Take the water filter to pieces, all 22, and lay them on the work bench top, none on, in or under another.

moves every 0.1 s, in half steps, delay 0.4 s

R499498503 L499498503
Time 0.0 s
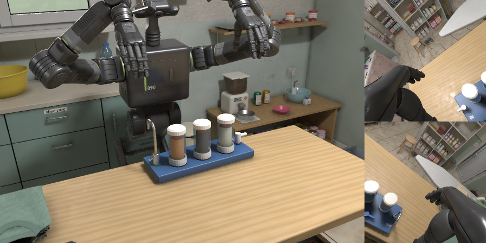C523 R465560498500600500543500410096t515488623i521606624m504606625r487607622l472604602e393560510 L547553521501600499458501591096t515512623i521394624m504394625r487393622l472396602e581557585

hold
Ri501500500r500489501l500498501
Ri502500500m501500500r500458494l502476507
Rm502500500r502436467l506446496
Rr503448447l507438468
Ri501500500r502476454l504461454
Rr501496475l502487462
Rr500500493l500501484
Rl501500495
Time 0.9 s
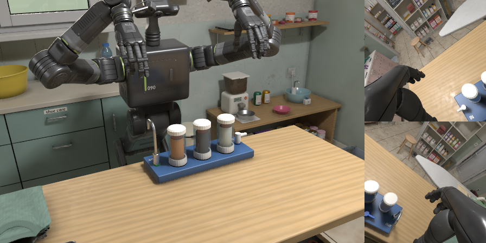C523 R464561498500600500543500410096t515488623i523605624m505606625r488565615l474579609e393560510 L547553521501600499458501591096t515512623i521394624m504394625r487393622l472396602e581557585

Rr500500498
Rl501500498 Li501500500r500511501l500502501
Li502500500m501500500r500542494l502524507
Rl500500499 Lm502500500r502564467l506554496
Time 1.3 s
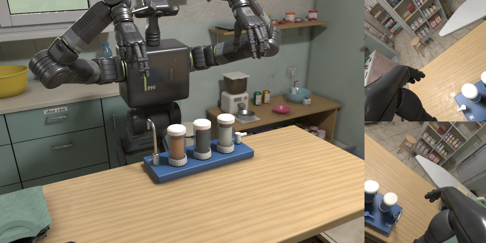C523 R464561498500600500543500410096t515488623i524605624m506606625r490540568l478539562e393560510 L547553521501600499458501591096t515512623i521394624m504394625r487393622l472396602e581557585

Li502500500r503553448l507562468
Lr502525453l504539454
Lr501504475l501512464
Ll501500483
Ri500499500 Lr500499497l501500495
